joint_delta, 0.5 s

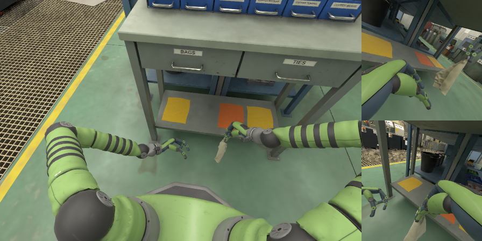R joints 46 53 35 130 -1 -20 -49, 517 -150 401, -4 36 -93, 93 36 10, 0, tips 16 33 146, 14 46 146, 7 36 69. L joints 53 88 26 105 -94 -25 47, 477 48 251, -18 -87 -45, -98 21 -2, 19, tips 16 -17 147, 15 -66 144, 6 -36 77. Torso joints 103. Camera 44 11 1205, 56 9 -82, 15 -99 0

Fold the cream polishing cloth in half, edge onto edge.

R486463519504594521574501t499509500i502488495m500500498 L499518481465447450593499t499500500i500500499m500500501
